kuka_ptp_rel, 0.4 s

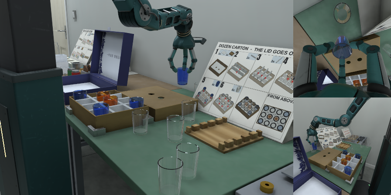R joints -2 29 68 18 -60 151, 605 51 145, 1 0 -100, -89 -46 -1, 48, tips 0 -32 152, 28 16 152, -29 17 151. Torso joints 827. Base. Camera -367 -672 363, 69 67 -28, 70 -72 0

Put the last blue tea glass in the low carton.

PTP_REL {A1 -3.50, A2 -9.45, A3 17.65, A4 0.86, A5 -8.85, A6 -0.24}
GRIP(33.5)
